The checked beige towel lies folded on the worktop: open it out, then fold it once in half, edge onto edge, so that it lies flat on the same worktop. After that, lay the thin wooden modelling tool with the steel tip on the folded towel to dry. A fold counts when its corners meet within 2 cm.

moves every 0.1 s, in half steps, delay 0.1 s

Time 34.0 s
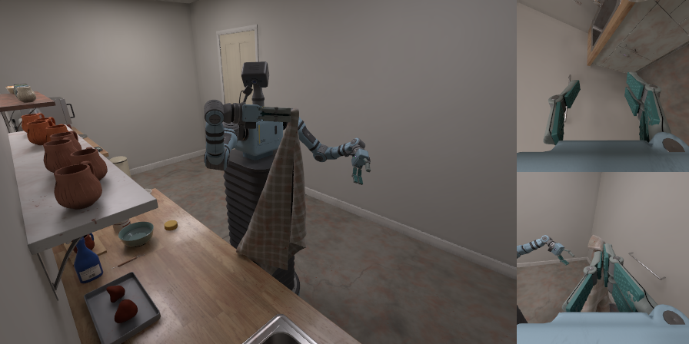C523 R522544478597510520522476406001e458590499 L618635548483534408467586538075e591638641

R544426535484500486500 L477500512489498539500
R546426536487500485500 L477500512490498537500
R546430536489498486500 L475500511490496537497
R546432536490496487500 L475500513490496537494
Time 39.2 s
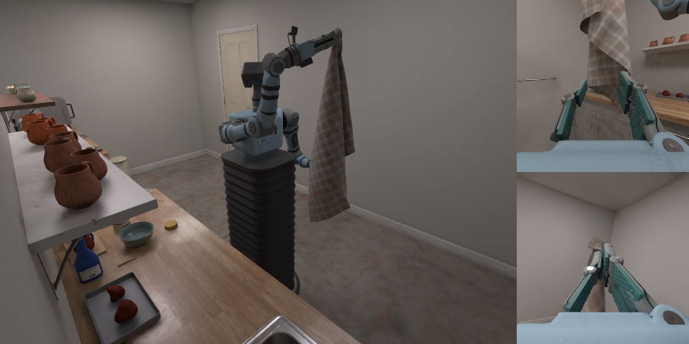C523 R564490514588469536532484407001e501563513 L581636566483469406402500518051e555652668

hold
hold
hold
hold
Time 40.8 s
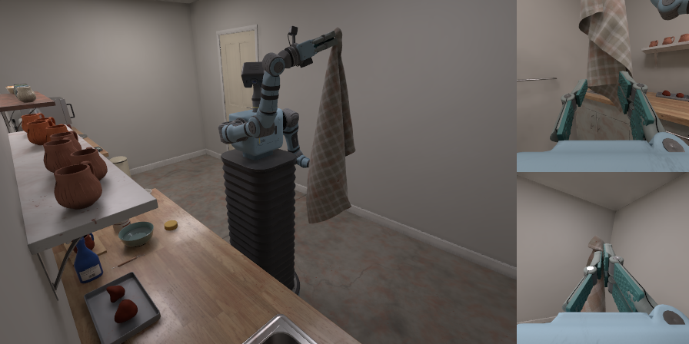C523 R564490514588469536532484407001e501563513 L581636566483469406402500518051e555652668

hold
hold
hold
hold
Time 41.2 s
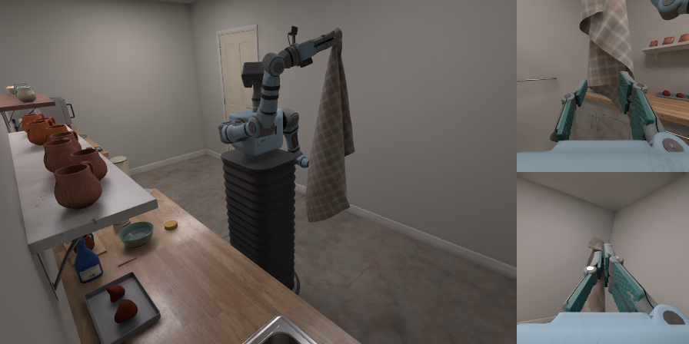C523 R564490514588469536532484407001e501563513 L581636566483469406402500518051e555652668

hold
hold
hold
hold
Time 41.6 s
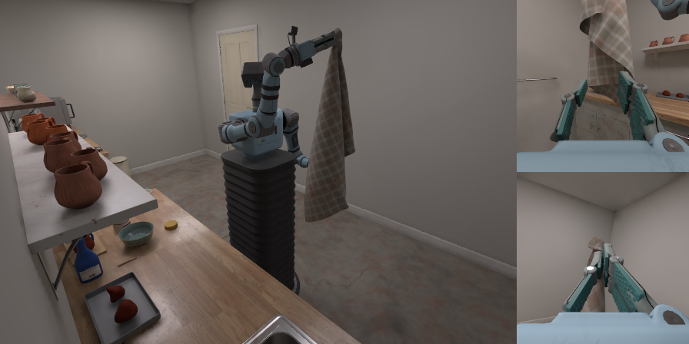C523 R564490514588469536532484407001e501563513 L581636566483469406402500518051e555652668

hold
hold
hold
hold
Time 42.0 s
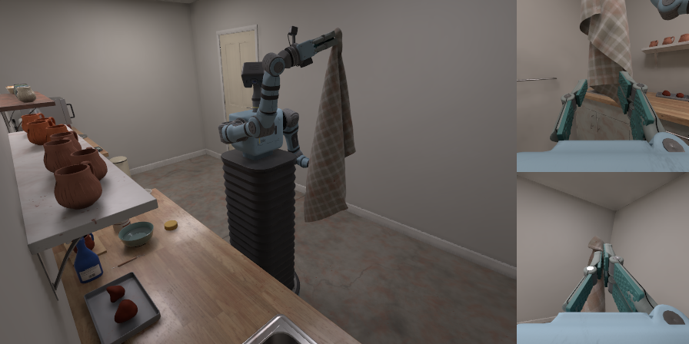C523 R564490514588469536532484407001e501563513 L581636566483469406402500518051e555652668

hold
hold
hold
hold
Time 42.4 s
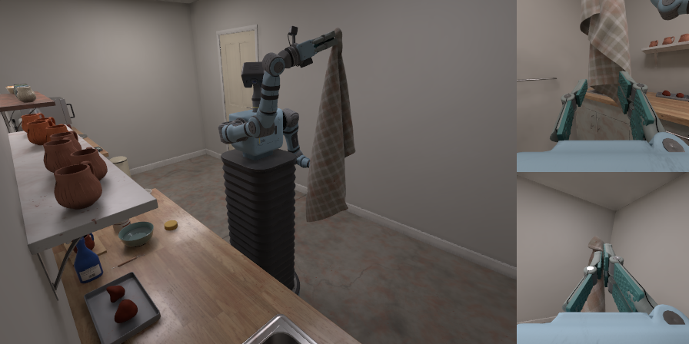C523 R564490514588469536532484407001e501563513 L581636566483469406402500518051e555652668

hold
hold
hold
hold
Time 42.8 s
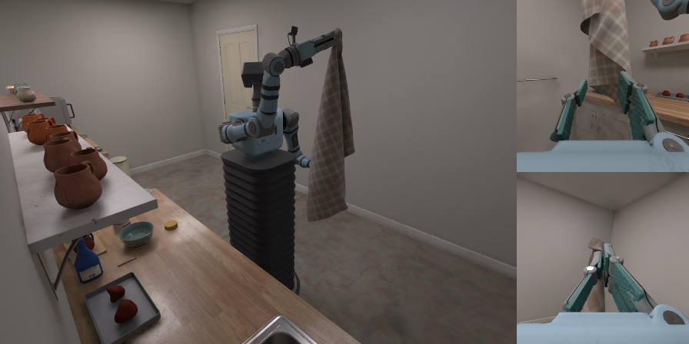C523 R564490514588469536532484407001e501563513 L581636566483469406402500518051e555652668

hold
hold
hold
hold
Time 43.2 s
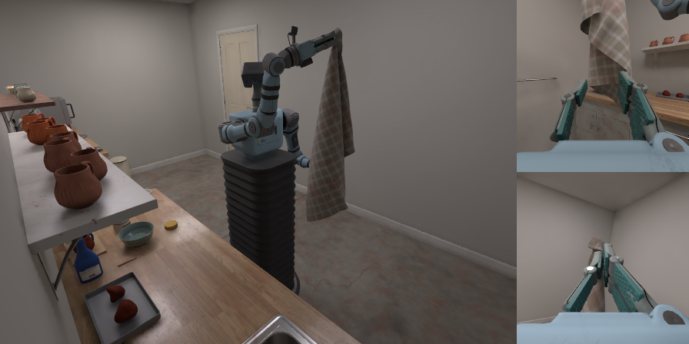C523 R564490514588469536532484407001e501563513 L581636566483469406402500518051e555652668

hold
hold
hold
hold
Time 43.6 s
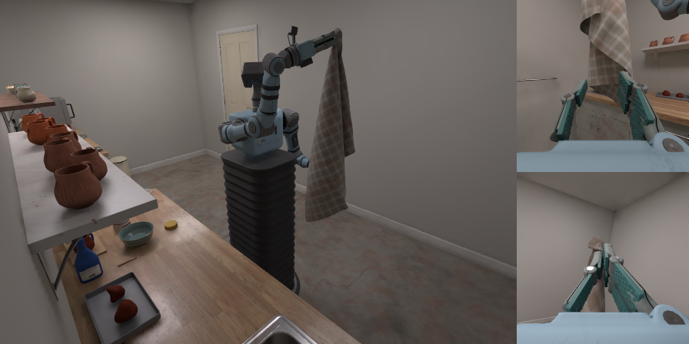C523 R564490514588469536532484407001e501563513 L581636566483469406402500518051e555652668

hold
hold
hold
hold
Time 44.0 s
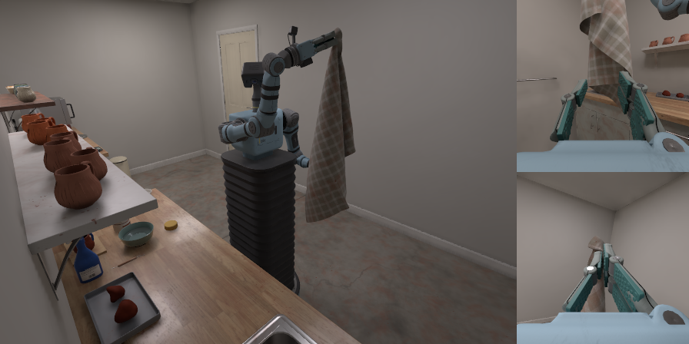C523 R564490514588469536532484407001e501563513 L581636566483469406402500518051e555652668

hold
hold
hold
hold
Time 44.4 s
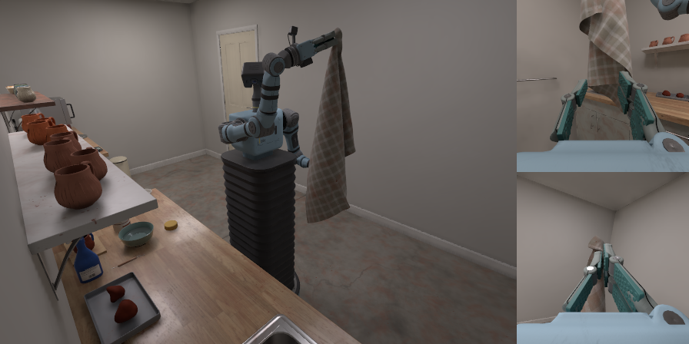C523 R564490514588469536532484407001e501563513 L581636566483469406402500518051e555652668

hold
hold
hold
hold
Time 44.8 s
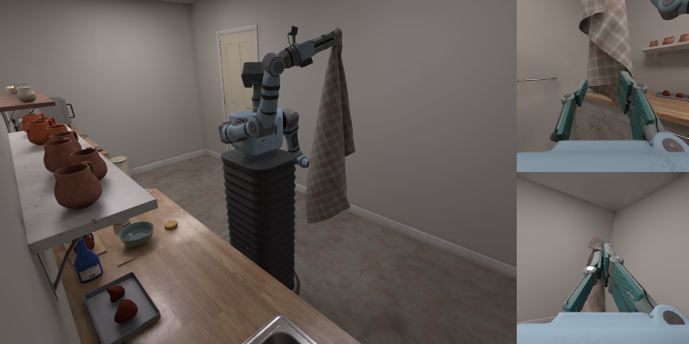C523 R564490514588469536532484407001e501563513 L581636566483469406402500518051e555652668

hold
hold
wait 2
L497502497495498496500
L492506492490494487500
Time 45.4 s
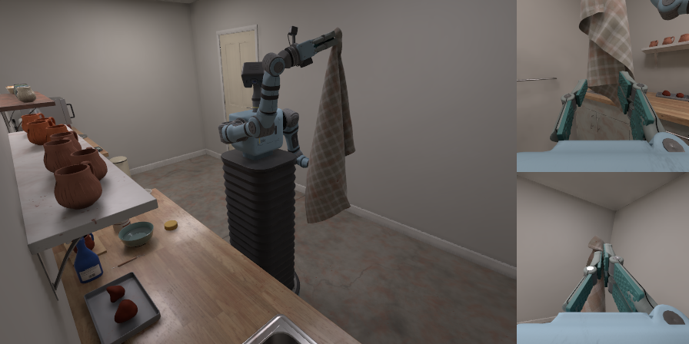C523 R564490514588469536532484407001e501563513 L581636566483469406402500518051e555652668

L489510484482490477500
L486512478476486465500
L484514473472484459500
L483516470471482457500
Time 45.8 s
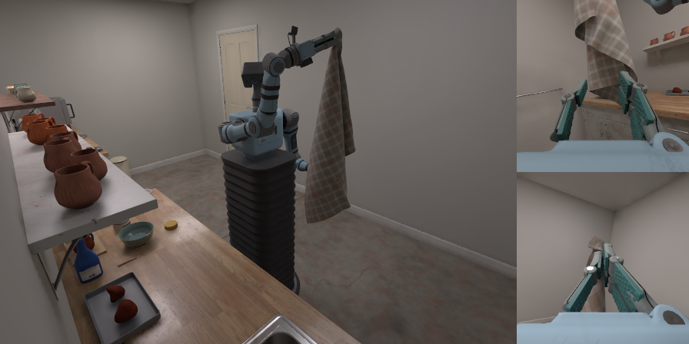C523 R564490514588469536532484407001e501563513 L579638563484461409402517510051e550655661

L483516470469482456500
L483518470470482454500
L482518472471482457500
L482518472472482455500
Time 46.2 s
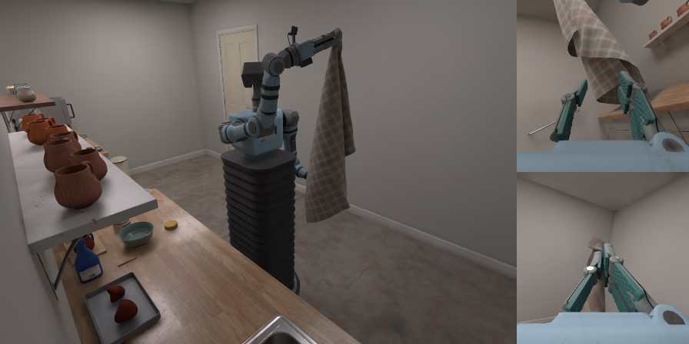C523 R564490514588469536532484407001e501563513 L575641557481447418412546490051e547657647

L480516471470482454500
L480516471470482454500
L482516472473482457500
L485516474476484461500
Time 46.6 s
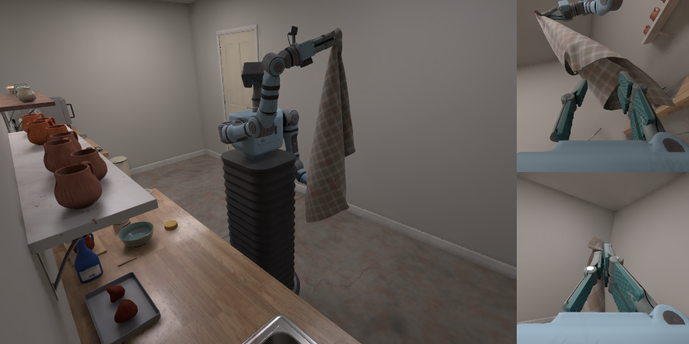C523 R564490514588469536532484407001e501563513 L571645551473436428432566467051e550656633

L487514479482488468500
L492508488489494480500
L496504494496496489500
hold
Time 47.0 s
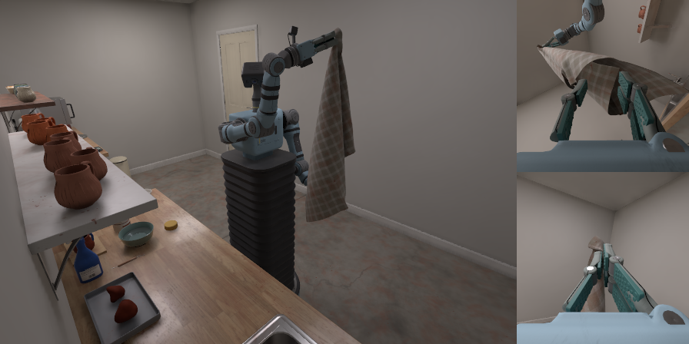C523 R564490514588469536532484407001e501563513 L569647547465433435451572451051e556653623

hold
hold
L497496492497498497500
L493492482493496490500
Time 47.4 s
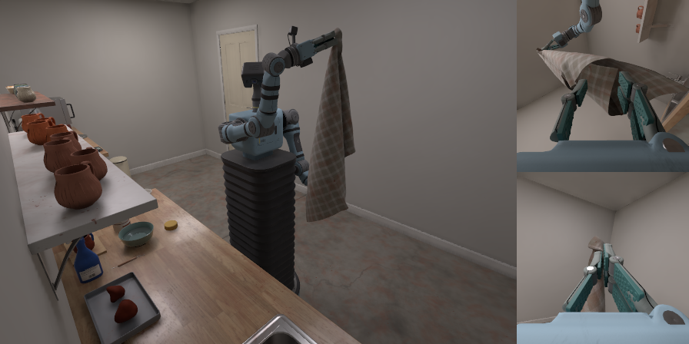C523 R564490514588469536532484407001e501563513 L568648547464433435453573451051e557653622

L487488470490492483500
L483486460487488475500
L481484454486488472500
L481480454486488472500
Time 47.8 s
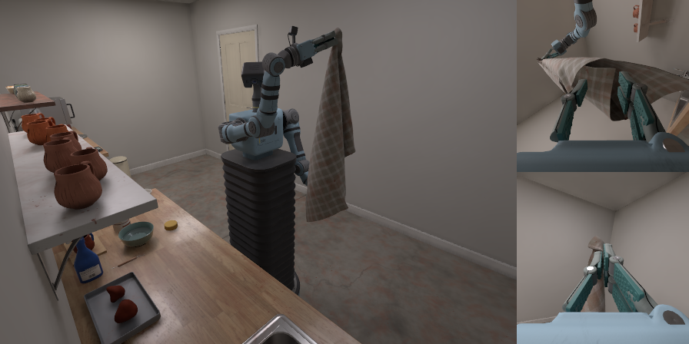C523 R564490514588469536532484407001e501563513 L566646541460433438464574443051e558650616

L483478460490490478500
L481476463493494486500
L481472470
L481472474
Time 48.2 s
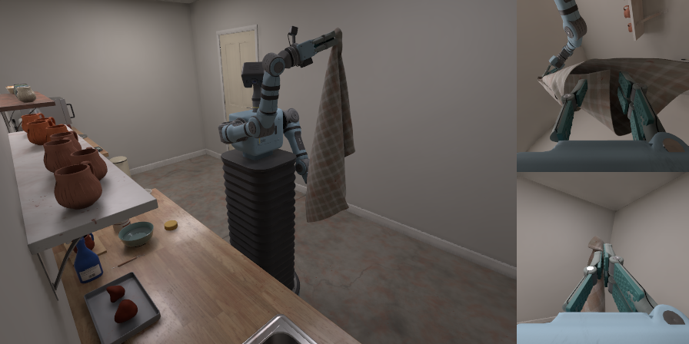C523 R564490514588469536532484407001e501563513 L562641532454434440479573435051e560646608

L483474479
L487480485
L492488492
L499496497
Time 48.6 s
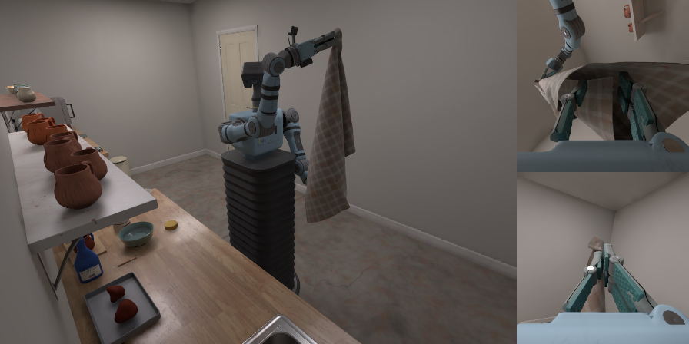C523 R564490514588469536532484407001e501563513 L558636528454434440480573435051e556646607

hold
hold
hold
hold
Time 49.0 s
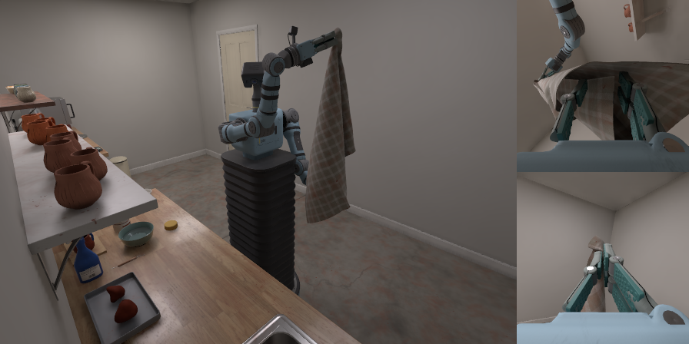C523 R564490514588469536532484407001e501563513 L558635527454434440480573435051e556646607

hold
L497500501500500500460
L497500503500500500460
L497500503500500500460
L497500501500500500460
L500500500500500500475
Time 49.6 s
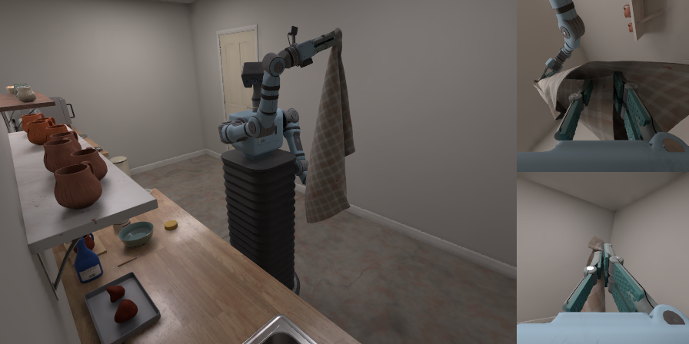C523 R564490514588469536532484407001e501563513 L558635527454434440480573435025e555647607

hold
hold
hold
hold
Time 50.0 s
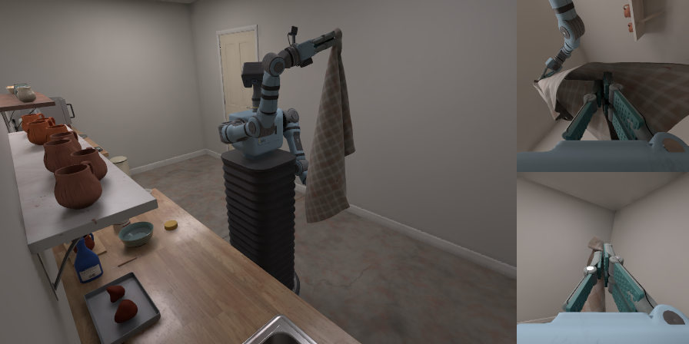C523 R564490514588469536532484407001e501563513 L558636527454434440480573435002e555647607

hold
hold
hold
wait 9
R496500498496502500500 L501498503502502501500
